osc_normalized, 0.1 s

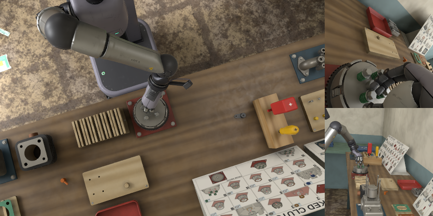R 416 73 115, 0 0 -100, 65 -76 0, 22, tips 11 20 105, 20 54 105, 5 55 106, -8 34 55. Base. Camera 548 61 1122, -11 3 -99, 31 95 0

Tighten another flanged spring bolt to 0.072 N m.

[-0.001, -0.004, 0.027, 0.000, 0.000, 0.000, 0.49, 0.006, 0.020, 0.002, 0.000, 0.000, 0.000, 0.000, 0.000, 0.000, 0.000, 0.000, 0.000, 0.000, 0.000, 0.000]
